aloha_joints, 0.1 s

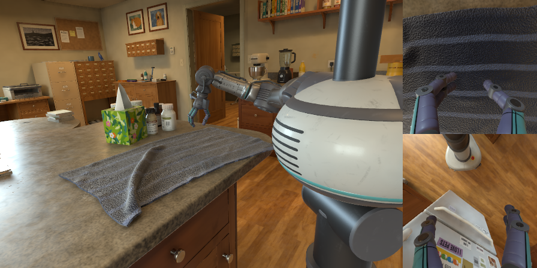R joints 149 -8 56 83 -22 -75 -30, 270 55 1098, 0 0 -100, 0 100 0, 83, tips 0 -50 96, 8 49 97, -8 49 97. L joints 37 76 -60 91 109 -100 38, -194 519 986, -17 16 -97, 91 40 -9, 35, tips 0 23 96, 8 -22 96, -8 -23 97. Torso joints 330. Camera -282 -329 1197, 11 95 -28, 99 -13 -5
[0.644, 1.324, -1.052, 1.584, 1.902, -1.753, 0.658, 0.42, 0.000, 0.023, 0.096, 0.008, -0.022, 0.096, -0.008, -0.023, 0.097, 2.606, -0.135, 0.985, 1.441, -0.384, -1.302, -0.522, 1.00, 0.000, -0.050, 0.096, 0.008, 0.049, 0.097, -0.008, 0.049, 0.097, 0.330]

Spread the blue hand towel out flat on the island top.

[0.676, 1.317, -1.110, 1.423, 2.003, -1.712, 0.880, 0.42, 0.000, 0.024, 0.096, 0.008, -0.022, 0.096, -0.008, -0.022, 0.097, 2.606, -0.135, 0.985, 1.441, -0.384, -1.302, -0.522, 1.00, 0.000, -0.050, 0.096, 0.008, 0.049, 0.097, -0.008, 0.049, 0.097, 0.330]
